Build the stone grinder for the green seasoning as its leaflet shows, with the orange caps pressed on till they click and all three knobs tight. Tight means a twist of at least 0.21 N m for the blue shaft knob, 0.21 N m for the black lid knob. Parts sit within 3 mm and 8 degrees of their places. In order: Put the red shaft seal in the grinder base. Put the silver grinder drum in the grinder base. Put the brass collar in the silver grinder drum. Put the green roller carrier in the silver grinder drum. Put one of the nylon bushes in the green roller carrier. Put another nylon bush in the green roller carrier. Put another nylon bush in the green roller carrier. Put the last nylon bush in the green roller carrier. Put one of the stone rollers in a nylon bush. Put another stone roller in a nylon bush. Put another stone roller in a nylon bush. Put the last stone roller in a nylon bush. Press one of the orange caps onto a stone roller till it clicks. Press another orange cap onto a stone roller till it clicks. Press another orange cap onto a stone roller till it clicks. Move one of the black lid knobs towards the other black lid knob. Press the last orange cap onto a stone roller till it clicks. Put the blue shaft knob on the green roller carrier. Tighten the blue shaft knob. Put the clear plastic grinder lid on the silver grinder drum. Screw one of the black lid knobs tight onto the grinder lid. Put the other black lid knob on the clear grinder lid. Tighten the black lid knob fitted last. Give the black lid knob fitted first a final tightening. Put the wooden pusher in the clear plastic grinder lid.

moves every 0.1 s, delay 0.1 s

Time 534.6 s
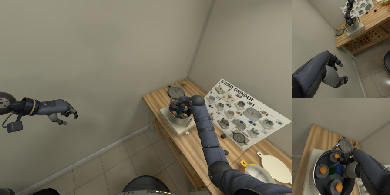C549 R561658363500600500498500600005t498532625i530559625m507545569r490541563l478540556e574629264 L410615315501600500424500435018t515477624i515429625m506457574r490459566l479461560e363545231 E500549

Rt512508499i493493497
Rt513509498
Rt514509497i493493496
Rt514510497i492492496
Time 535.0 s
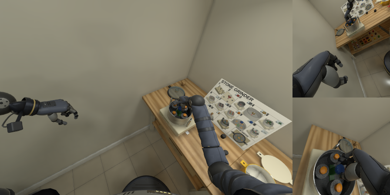C549 R561658363500600500498500600009t502530625i527561625m507545569r490541563l478540556e574629263 L410615314501600500424500435018t515477624i515429625m506457574r490459566l479461560e363545231 E500549

Rt514512497i492492497
Rt513513497i494490497
Rt512514496
R502500500t507500500i497503500
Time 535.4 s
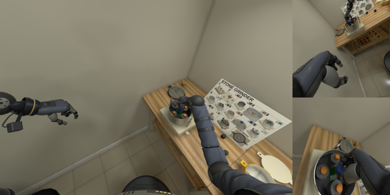C549 R560658363500600500497500600014t510526625i518565625m507545569r490541563l478540556e574629263 L410615314501600500424500435018t515477624i515429625m506457574r490459566l479461560e363545231 E500549

Rt505497500i497506500
Rt503496500i498506500
Rt496498500i504503500
Rt488501500i512499500
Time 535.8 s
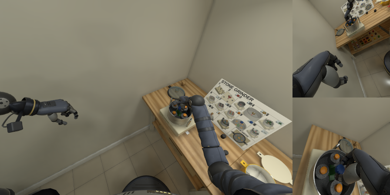C549 R561658364500600500498500600020t516523625i514571625m507545569r490541563l478540556e574629263 L410615315501600500424500435018t515477624i515429625m506457574r490459566l479461560e363545231 E500549

Rt482506500i516494500
Rt484509499i514492500
Rt494510499i506491499
Rt505512499i498489498
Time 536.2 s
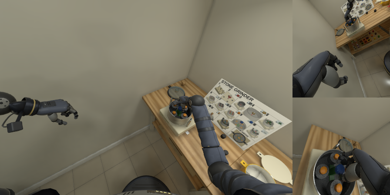C549 R561658363500600500498500600012t496528625i533565625m507545569r490541563l478540556e574629263 L410615314501600500424500435018t515477624i515429625m506457574r490459566l479461560e363545231 E500549

Rt510513500i493487497
Rt512509500i494491498
Rt511508500i494493498
Rt512508499i494493497
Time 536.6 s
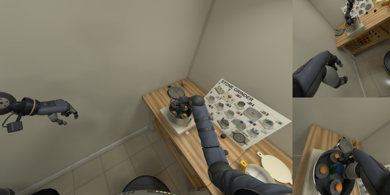C549 R561658363500600500498500600005t499532625i530559625m507545569r490541563l478540556e574630263 L410615315501600500424500435018t515477624i515429625m506457574r490459566l479461560e363545231 E500549

Rt512508499i493493497
Rt514509498i493494497
Rt515509498i492494497
Rt517510497i493493497
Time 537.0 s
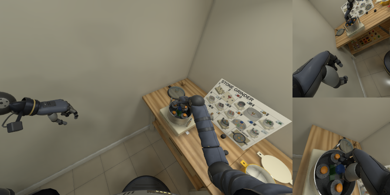C549 R560658363500600500497500600008t501530625i526561625m507545569r490541563l478540556e574630263 L410615315501600500424500435018t515477624i515429625m506457574r490459566l479461560e363545231 E500549

Rt516512497i493492497
Rt515513497
Rt510500500i495504500
Rt510498500i497506500
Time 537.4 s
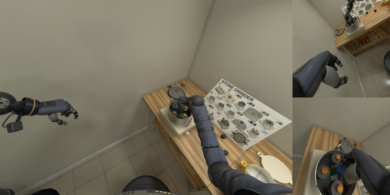C549 R560659363499600500497500600014t510526625i517564625m507545569r490541563l478540556e574630263 L411615314501600500424501435018t515477624i515429625m506457574r490459566l479461560e364545230 E500549

Rt503495500i497508500
Rt497497500i501505500
Rt490499500i509501500
Rt484504500i515496500
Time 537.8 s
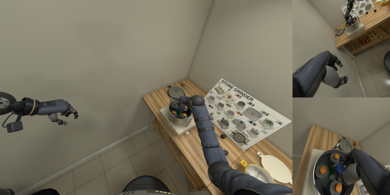C549 R561658364500600500498500600021t516522625i515571625m507545569r490541563l478540556e574629263 L410615315501600500424500435018t515477624i515429625m506457574r490459566l479461560e363545231 E500549

Rt483509500i516492500
Rt490510500i509491500
Rt500511500i501490499
Rt508513500i494488498
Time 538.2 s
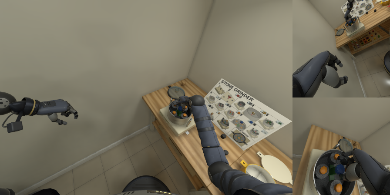C549 R561658363500600500498500600011t496529625i533564625m507545569r490541563l478540556e574629263 L410615314501600500424500435018t515477624i515429625m506457574r490459566l479461560e363545231 E500549

Rt511513499i493488497
Rt512509500i494492498
Ri494492497
Rt512507499i493493497
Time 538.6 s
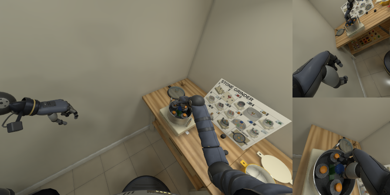C549 R561658363500600500498500600005t499533625i530559625m507545569r490541563l478540556e574630263 L410615315501600500424500435018t515477624i515429625m506457574r490459566l479461560e363545231 E500549

Rt514508498i493493496
Rt516508498i493493497
Rt517509498i492493497
Rt518509498i492493497
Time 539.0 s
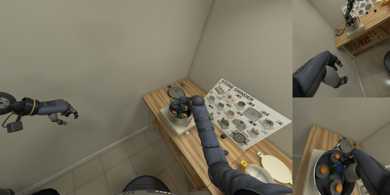C549 R560659363500600500497500600008t500531623i524562625m507545569r490541563l478540556e574629263 L410615314501600500424500435018t515477624i515429625m506457574r490459566l479461560e363545230 E500549

Rt519510498
hold
Rt513508499i499492498
Rt511500500i498500499
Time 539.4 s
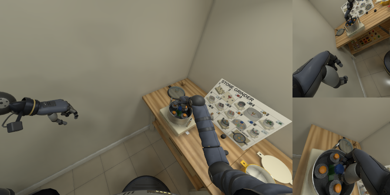C549 R561659364500600500497500600012t505529624i517565625m507545569r490541563l478540556e574629263 L410615314501600500424500435018t515477624i515429625m506457574r490459566l479461560e363545230 E500549

Rt511493501i498506500
Ri498506500
Rt504497500
Ri501502500
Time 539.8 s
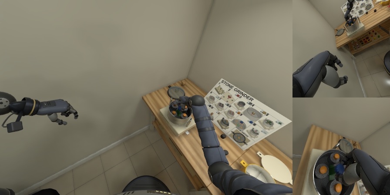C549 R561658364500600500498500600020t515523625i515570625m507545569r490541563l478540556e574629263 L410615315501600500424500435018t515477624i515429625m506457574r490459566l479461560e363545231 E500549

R501501500t498500500
Rt500500501i499500500
Rt501500500i499500500m500499502r500500501l500500501
Rt500500499m499499504r500500502l500500502
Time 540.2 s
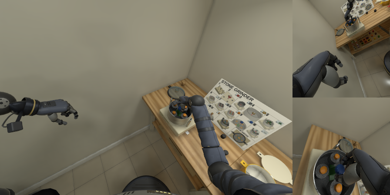C549 R561659363500600500498500600022t515522625i515572625m507545569r490541563l478540556e574629263 L410615314501600500424500435018t515477624i515429625m506457574r490459566l479461560e363545230 E500549

Rt500500499i501500500m499500502
Rt500498500i501502500m499500502r500500502l500500502
Rm500500502r500499502l501499502
R500501500t500498500i500501500
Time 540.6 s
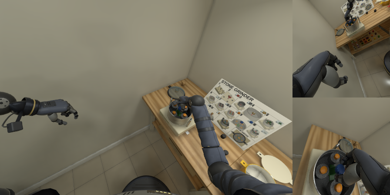C549 R561659363500600500498500600023t515521624i515574625m506544573r490541565l478540558e574629263 L410615314501600500424500435018t515477624i515429625m506457574r490459566l479461560e363545231 E500549

hold
hold
hold
R500501500
hold
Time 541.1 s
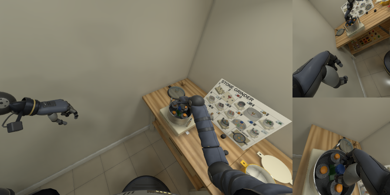C549 R561659363500600500498500600025t515520624i515574625m506544574r490540566l479539560e574630263 L410615314501600500424500435018t515477624i515429625m506457574r490459566l479461560e363545231 E500549

R501501500
hold
R500501500
hold
R500501500
